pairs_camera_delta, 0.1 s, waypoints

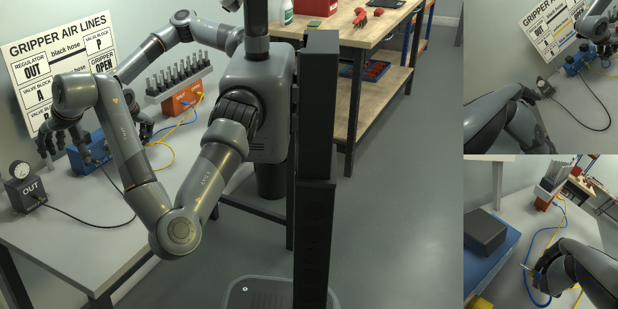R -324 -44 1572, -12 90 42, 56 -28 78, 9, tips 17 35 123, 25 60 124, 6 61 124, -14 43 56. L -382 0 1076, 6 85 53, 81 27 -52, 96, tips 17 13 122, 29 -106 123, 6 -107 125, -18 -107 121. Base. Camera 1687, -6 -85 -53

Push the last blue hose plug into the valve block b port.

R: position x=-17 y=-7 z=+10 rotation rx=+0.3 ry=+0.1 rz=+0.6 grip=-9 thumb thumb_x=+1 thumb_y=+11 thumb_z=-4 index index_x=+0 index_y=-6 index_z=-2 middle middle_x=+0 middle_y=-6 middle_z=-3 ring ring_x=+0 ring_y=+0 ring_z=+0 | L: position x=+0 y=+0 z=+0 rotation rx=+0.0 ry=-0.4 rz=-0.2 | base forward=+0 left=+0 turn_left=+0.0
